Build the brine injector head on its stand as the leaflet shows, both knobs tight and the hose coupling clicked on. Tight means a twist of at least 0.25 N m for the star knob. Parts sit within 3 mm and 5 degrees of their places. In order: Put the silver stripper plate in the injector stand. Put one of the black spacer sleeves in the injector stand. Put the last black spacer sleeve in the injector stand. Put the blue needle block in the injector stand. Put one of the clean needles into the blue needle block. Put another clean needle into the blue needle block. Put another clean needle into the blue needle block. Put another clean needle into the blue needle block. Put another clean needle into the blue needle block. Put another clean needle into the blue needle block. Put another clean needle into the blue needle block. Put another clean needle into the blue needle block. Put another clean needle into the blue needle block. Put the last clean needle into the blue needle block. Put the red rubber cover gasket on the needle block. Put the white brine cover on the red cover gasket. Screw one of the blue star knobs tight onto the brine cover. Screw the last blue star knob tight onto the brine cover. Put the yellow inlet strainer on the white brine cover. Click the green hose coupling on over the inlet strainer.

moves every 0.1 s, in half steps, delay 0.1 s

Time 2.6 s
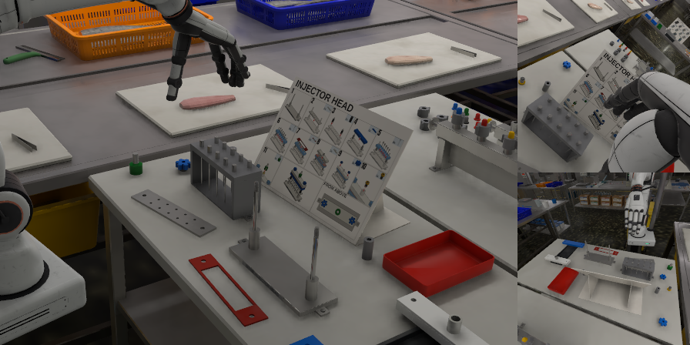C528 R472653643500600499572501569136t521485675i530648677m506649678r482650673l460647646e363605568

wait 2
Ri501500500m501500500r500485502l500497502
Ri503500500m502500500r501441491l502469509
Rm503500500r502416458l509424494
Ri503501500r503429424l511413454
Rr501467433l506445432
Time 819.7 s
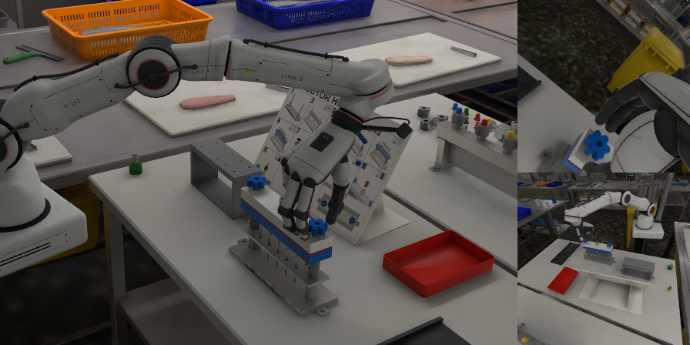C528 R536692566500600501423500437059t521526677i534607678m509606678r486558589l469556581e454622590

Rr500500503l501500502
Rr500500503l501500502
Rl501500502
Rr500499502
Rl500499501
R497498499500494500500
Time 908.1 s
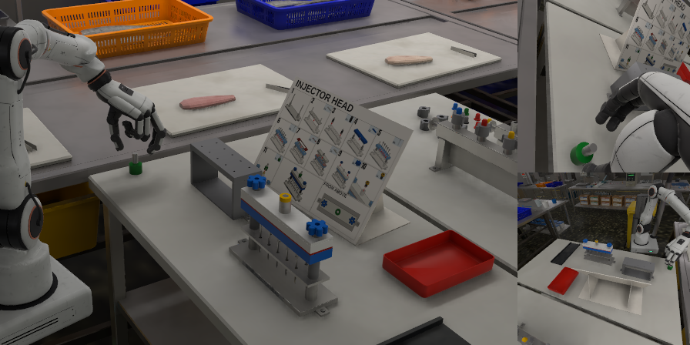C528 R424721704499600499600501496064t521524676i533609678m509609678r486557594l470556585e377623604

R500532496
R500530496
R499532496
R499532498
R501524497
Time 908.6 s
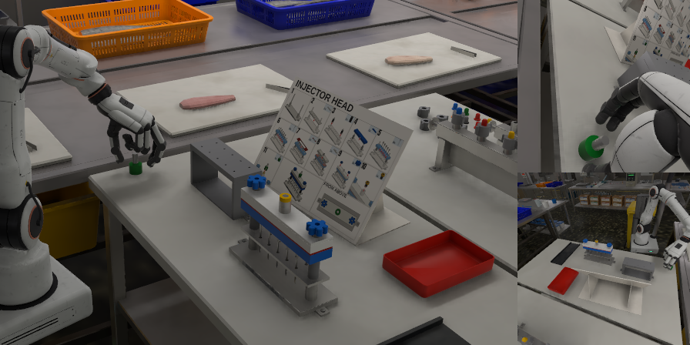C528 R423731704499600499600501496064t521524676i533609678m509609678r486557594l470556585e377624607

R501512497
R499504498
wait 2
R501498497
hold
R501502497
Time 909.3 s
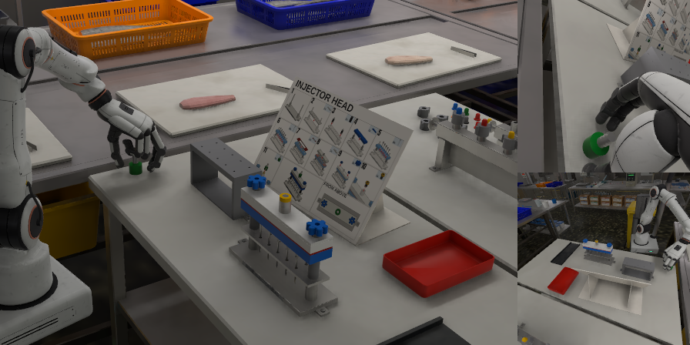C528 R423733704499600499600501496064t521524676i533609678m509609678r486557594l470556585e377624608

R501504497t500503500i500497500m500497500
R502504499t500505500i500495500m500495500
Ri500495500m500495500
Rt500504500i500495500m500495500
Rt500504500i500495500m500495500
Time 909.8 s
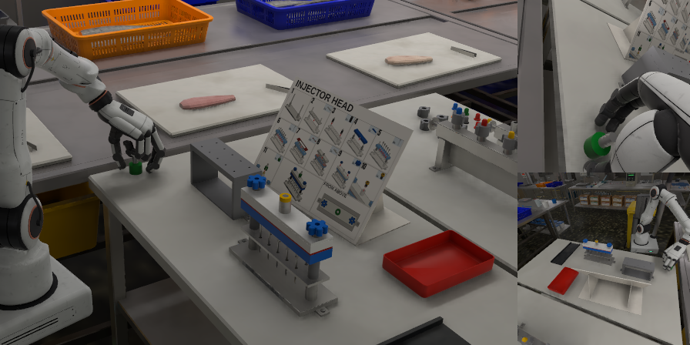C528 R424734704499600499600501496055t521528677i533604678m509604678r486557594l470556585e378624609

Ri500495500m500495500
Rt500504500i500495500m500495500
Rt500504500i500495500m500495500
Rt500504500i500495500m500495500
Rt500504500i500494500m500495500
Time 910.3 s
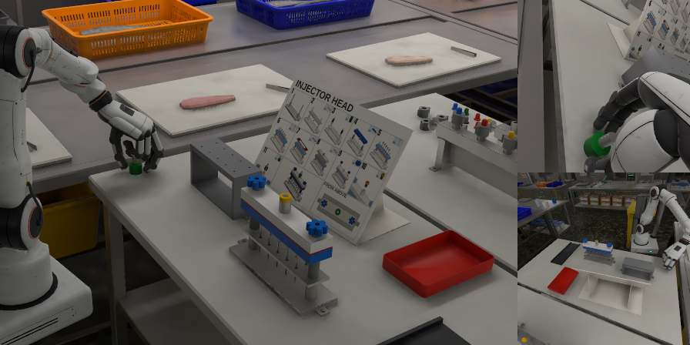C528 R423734704499600499600501496041t522534677i533596678m509596678r486557594l470556585e378624609

Rt500504500i500494500m500495500
Rt500504500i500494500m500495500
Rt500505500i500494500m500495500
Rt500505500i500494500m500495500
Rt500501500i500498500m500499500
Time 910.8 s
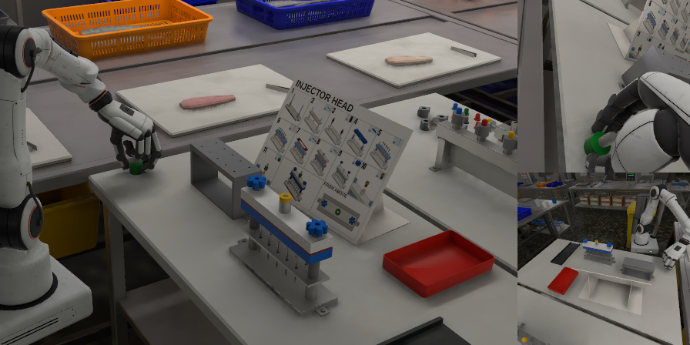C528 R423734704499600499600501496029t522538677i534588679m509589678r486557594l470556585e378624609

Rt500511497i499495498m500495498r500500498l500500498
Rt502522493i498490496m500491495r500500496l501500496
Rt503530491i498486495m499487494r500500496l501501496
Rr500500496l501501496
Ri498485495m499486494r500500496l501501496
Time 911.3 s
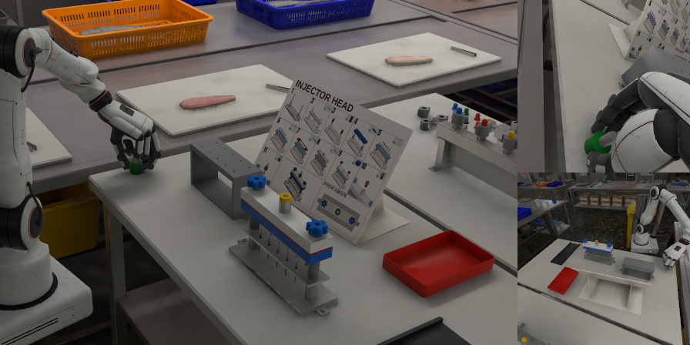C528 R423734704499600499600501496025t522541676i534586678m509588678r486557590l470556581e378624609

R501494497r500501496
R499492498r500501496l500501497
R499486498r500501496l500501497
R500482496
R500480496t503528491r500501496l500501497
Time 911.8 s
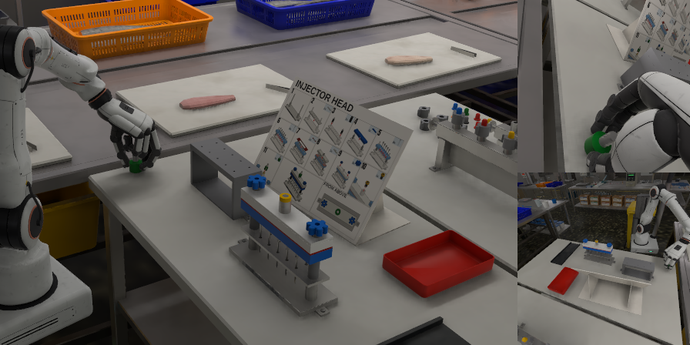C528 R423732704499600499600501496025t522541676i534586678m508588678r486558584l470558575e377624608

R501480497
R502484499
R502490499r500502498l499501499
hold
hold
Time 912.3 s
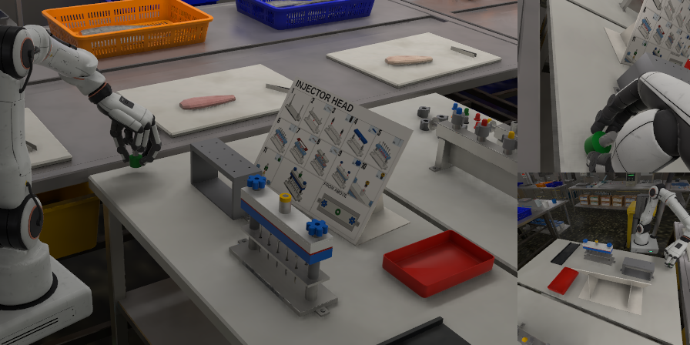C528 R424729704499600499600501496025t522541676i534586678m508588678r486560580l469559573e377623606

hold
R500484496
R500464494500498500500
R501438491500496500500
R504420488500496500500
R505414485500496500500
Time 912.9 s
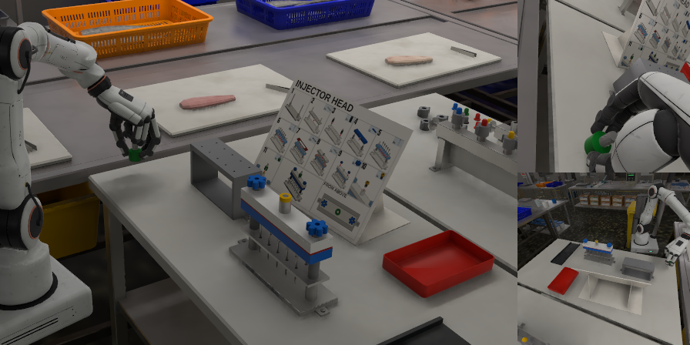C528 R424722703499600499600500498025t522541676i534586678m508588678r486561580l469560572e377623603

R507418480500494500500
R515428471500492500500
R524440461498490501500
R535452452498488501500
R543460443500486500500
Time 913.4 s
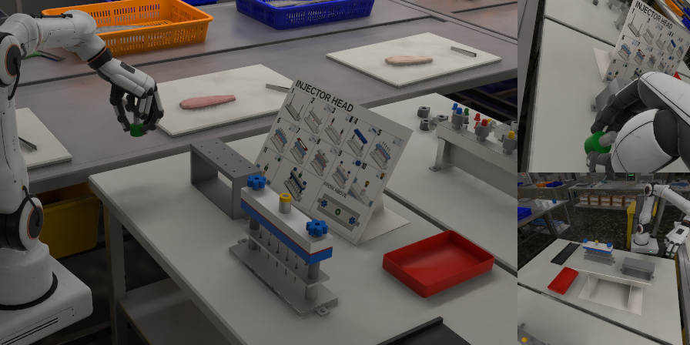C528 R427701697499600499600501504025t522541676i534586678m508588678r486561580l469560572e375622590

R549464437500484500500
R552464435500484500500
R552466435499486498500
R552468433501486497500
R553468431499484498500
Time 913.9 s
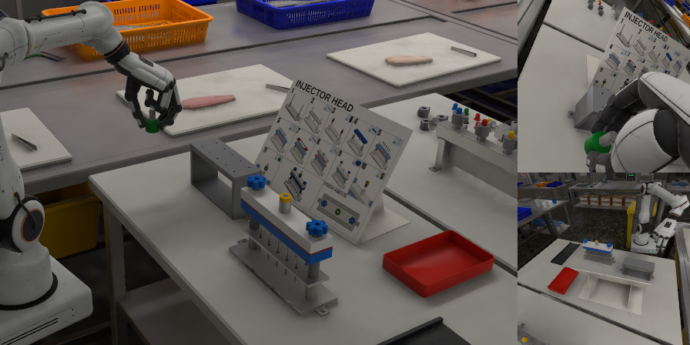C528 R440692681499600499598502519025t522541676i534586678m508588678r486561580l469560572e368623575

R554468433499486498500
R552468435499486498500
R550470434499486498500
R549468432499484498500
R548468435499484498500
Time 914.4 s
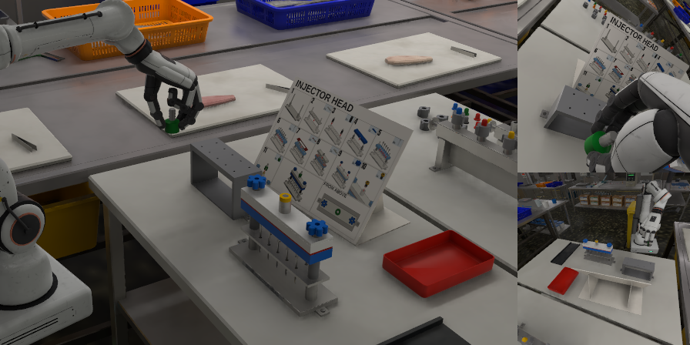C528 R455683662499600499594502534025t522541676i534586678m508588678r486561580l469560572e357626570

R550468434499486498500
R552474435499486498500
R555480436499484498500
R556486438499482498500
R559490437499482498500
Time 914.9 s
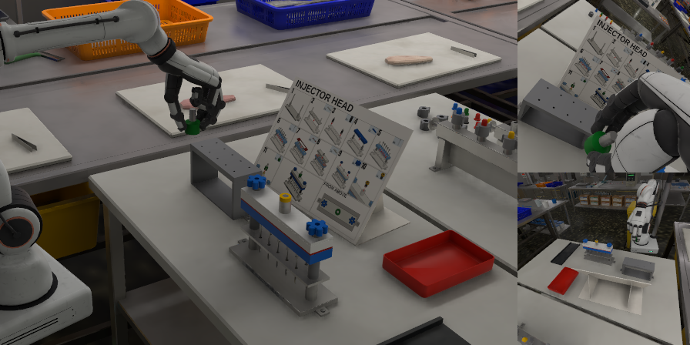C528 R469676645499600499588501548025t522541676i534586678m508588678r486561580l469560572e352626578

R561496436499482498500
R561498434497482499500
R559498430497480499500
R559496430500480500500t504528492i496485495
R559496435500482500500
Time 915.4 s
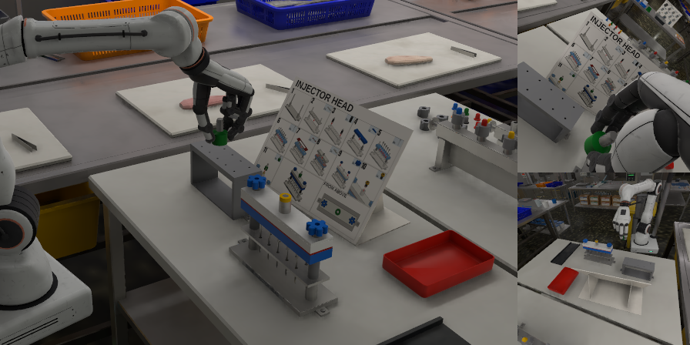C528 R485674627500600499577501564025t522541676i534586678m508588678r486561580l469560572e362623588

R559494435497482499500
R557494436497480499500
R557494436500480500500
R558496433500482500500
R558498433498482501500
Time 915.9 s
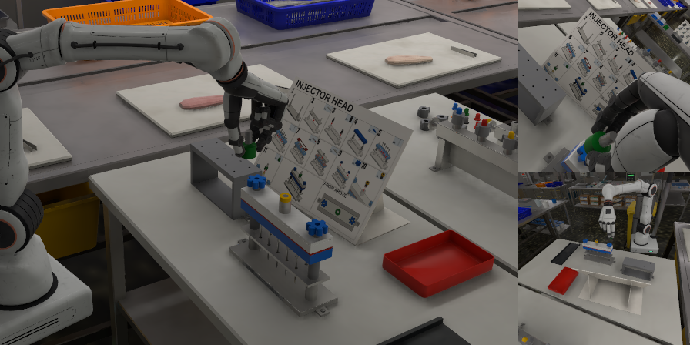C528 R502673609501600499564500577025t522541677i533586678m508587677r486561580l469560572e383622589

R557502436498482501500
R553516437500482500500
R548526439500484500500
R534526455498488501500
R520518473498492501500
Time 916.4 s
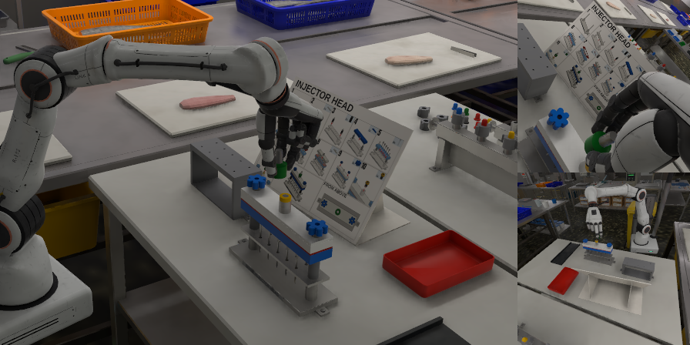C528 R517676591500600500549500587025t522541677i533586678m508587677r486561580l469560572e406628582

R508506486t502528491m500487495
hold
R497498503
hold
hold
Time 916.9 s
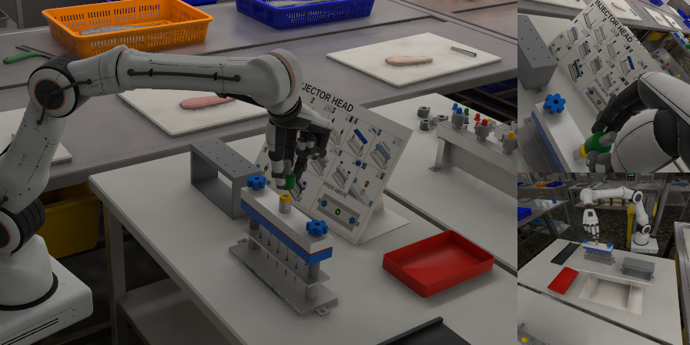C528 R520678587500600499546501589025t522541676i533586678m508588678r486561580l469560572e411630580

R498500501500498500500
R498502501
R498508501
R498512501
R498514501
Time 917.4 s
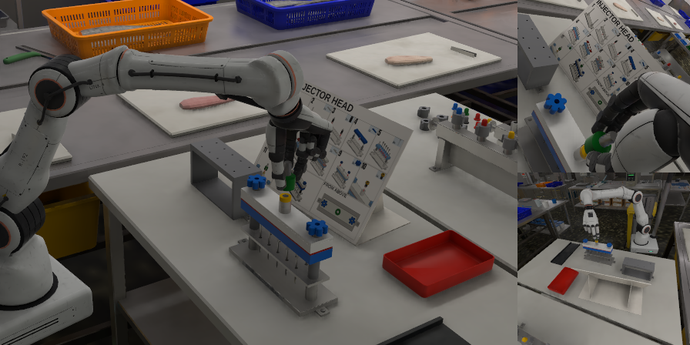C528 R520679587500600499545501589025t522541676i533586678m508588678r486561580l469560572e411630580

R501512502
R501508502
R498506501
hold
hold
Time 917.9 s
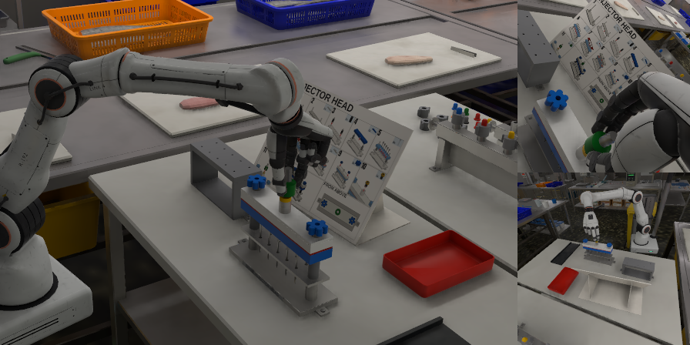C528 R521683587500600499545501589025t522541676i533586678m508588678r486561580l469560572e411630581

hold
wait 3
R495498504
hold
hold
Rt501528491
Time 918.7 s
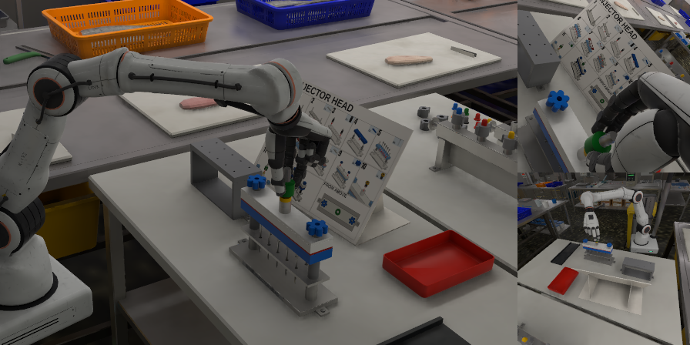C528 R520683588500600499545501589025t522541676i533586678m508588678r486561580l469560572e411630581

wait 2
R497498499
hold
R497498499
R497500499
hold
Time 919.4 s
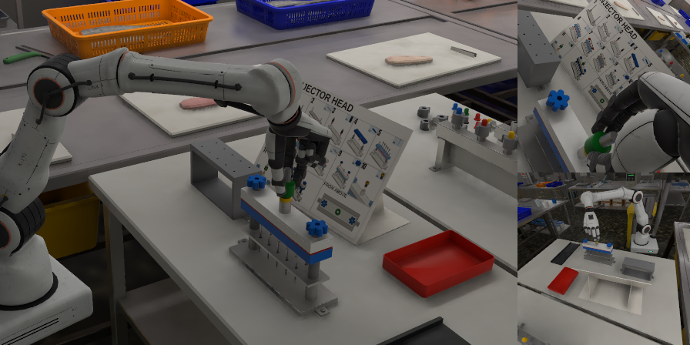C528 R520683587500600499545501589025t521541676i533586678m508588678r486561580l469560572e411630581

R497498499
R497498499
hold
hold
R498498501
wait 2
R498500501
R498502501
R498504501
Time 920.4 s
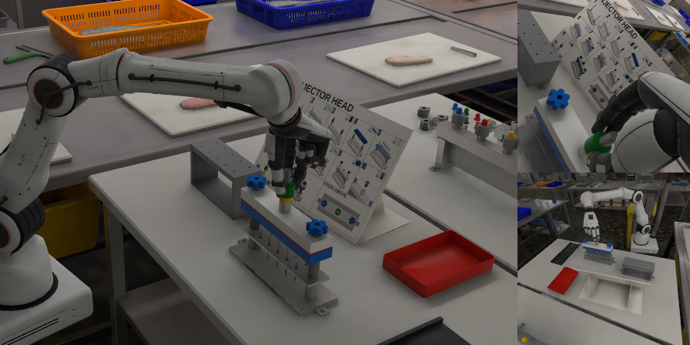C528 R520683587500600499545501589025t521541676i533586678m508588678r486561580l469560572e411630581

R498504501
R498502501
R498502501
hold
hold
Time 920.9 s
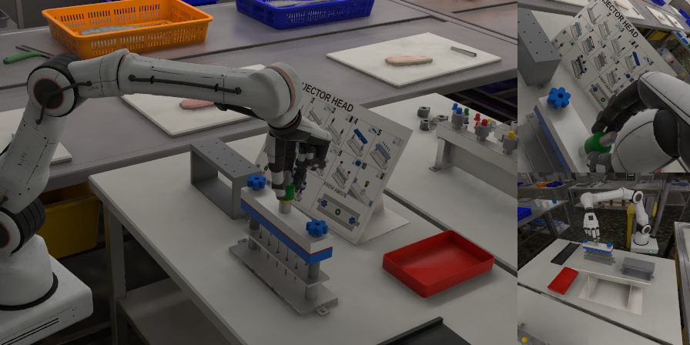C528 R520685587500600499545501589025t521541676i533586678m508588678r486561580l469560572e411630581

R498498501
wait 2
R498500501
hold
R497502499
R496504500
R496506501
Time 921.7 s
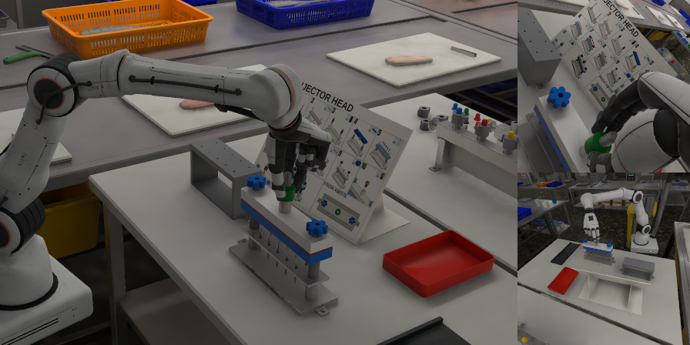C528 R521685587500600499545501589025t521541676i533586678m508588678r486561580l469560572e411630581

R498506501
hold
R498500501
hold
hold
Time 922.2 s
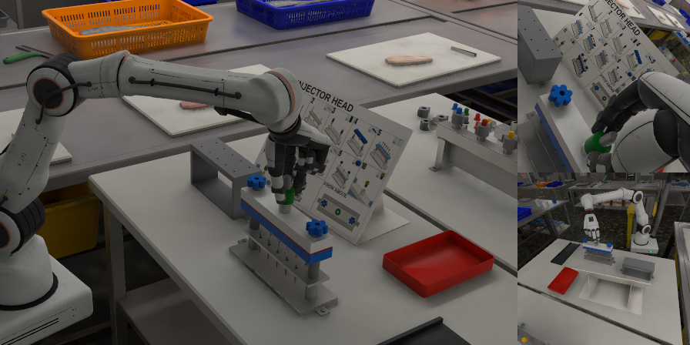C528 R520687587500600499545501589025t521541676i533586678m508588678r486561580l469560572e411630581

hold
R498500501
R498502501
R497504499t503528491
R497504499
R498504501
R498504501
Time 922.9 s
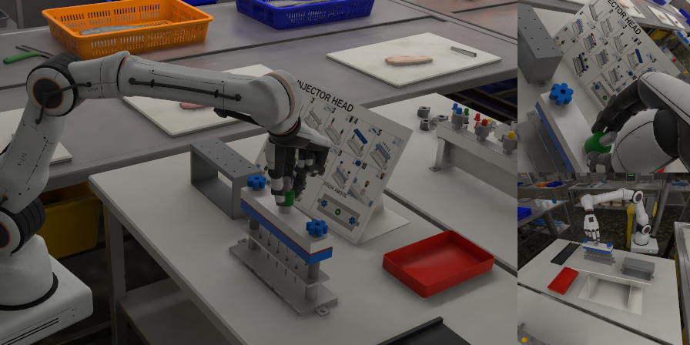C528 R520688587500600499545501589025t521541676i533586678m508588678r486561580l469560572e410630581

R498506501
hold
R498502501
R496502501
hold
